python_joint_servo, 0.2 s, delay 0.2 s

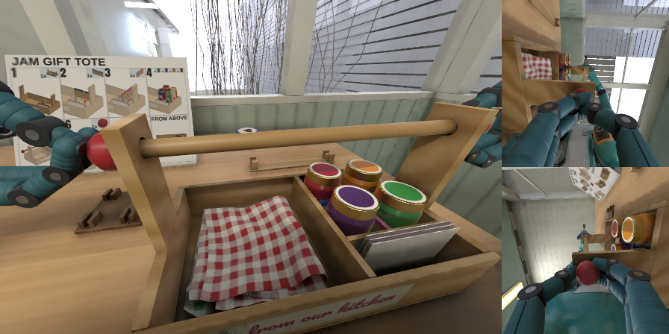R joints 42 91 -68 92 9 81 -126, 347 -300 179, -1 100 -1, 1 -1 -100, 19, tips 0 -17 144, 12 18 146, -12 19 145. L joints 26 67 -36 116 -23 45 -96, 342 99 182, 0 -100 -1, -1 -1 100, 0, tips 0 -2 140, 12 2 143, -12 2 143. Torso joints 489. Base. Head -10 30. Camera 197 -15 232, 85 -15 -50, -17 -99 0
right.servo_j([0.726, 1.582, -1.184, 1.603, 0.151, 1.408, -2.192])
right.gripper.move(0.019)
right.move_thumb(0.000, -0.017, 0.144)
right.move_index(0.012, 0.018, 0.146)
right.move_middle(-0.012, 0.019, 0.145)
left.servo_j([0.446, 1.166, -0.623, 2.021, -0.394, 0.788, -1.676])
left.gripper.move(0.000)
left.move_thumb(0.000, -0.002, 0.140)
left.move_index(0.012, 0.002, 0.143)
left.move_middle(-0.012, 0.002, 0.143)
torso.move(0.489)
base.move(0.000, 0.000, 0.000)
head.move(-0.173, 0.522)

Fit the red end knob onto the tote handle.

right.servo_j([0.722, 1.577, -1.183, 1.605, 0.154, 1.410, -2.197])
right.gripper.move(0.004)
right.move_thumb(0.000, 0.010, 0.130)
right.move_index(0.012, -0.005, 0.136)
right.move_middle(-0.012, -0.004, 0.136)
left.servo_j([0.430, 1.173, -0.608, 2.016, -0.385, 0.810, -1.684])
left.move_thumb(0.000, -0.021, 0.127)
left.move_index(0.012, 0.019, 0.133)
left.move_middle(-0.012, 0.019, 0.133)
head.move(-0.175, 0.522)
